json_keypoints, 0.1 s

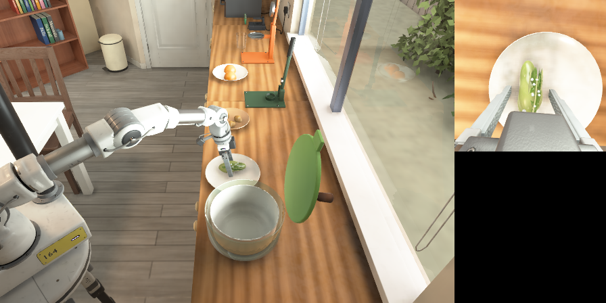R 117 710 922, 15 14 -98, 69 -72 0, 72. Camera 731 73 1786, -53 53 -66, 71 70 0
{"arm": {"points": [98.9, 693.2, 1039.8, 85.3, 743.4, 922.3, 149.0, 676.8, 922.5]}}

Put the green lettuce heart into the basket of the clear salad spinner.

{"arm": {"points": [99.6, 693.6, 1036.7, 86.0, 744.1, 919.3, 149.7, 677.5, 919.5]}}
